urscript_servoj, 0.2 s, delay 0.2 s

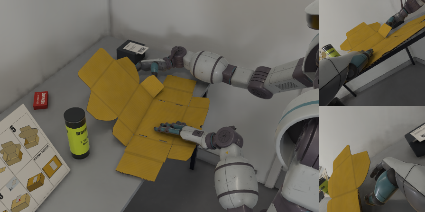R joints 54 31 -13 59 109 -62 -6, 836 -289 846, -8 95 -30, 100 8 0, 61, tips 22 17 153, 31 98 155, 6 98 155. L joints 26 13 -56 118 -40 -76 59, 515 -95 744, 37 -1 -93, -93 -3 -37, 35, tips 72 -128 92, 37 -177 120, 6 -189 126. Torso joints 472. Base. Camera 172 840 1810, 33 -68 -65, -88 -47 4
servoj([0.9511, 0.5485, -0.2349, 1.0354, 1.9105, -1.0862, -0.1029]) # right
rq_move(125) # right
set_thumb([0.022, 0.017, 0.153]) # right
set_index([0.031, 0.098, 0.155]) # right
set_middle([0.006, 0.098, 0.155]) # right
servoj([0.4540, 0.2306, -0.9743, 2.0592, -0.7032, -1.3215, 1.0368]) # left
rq_move(180) # left
set_thumb([0.072, -0.128, 0.092]) # left
set_index([0.037, -0.177, 0.120]) # left
set_middle([0.006, -0.189, 0.126]) # left
set_torso([0.472])
set_base([0.000, 0.000, 0.0000])

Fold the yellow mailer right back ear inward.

servoj([0.8917, 0.5718, -0.2178, 1.1204, 1.9128, -1.0692, -0.0722]) # right
set_index([0.029, 0.098, 0.155]) # right
servoj([0.4552, 0.2296, -0.9719, 2.0579, -0.6937, -1.3243, 1.0328]) # left
rq_move(185) # left
set_thumb([0.071, -0.129, 0.092]) # left
set_middle([0.006, -0.187, 0.129]) # left
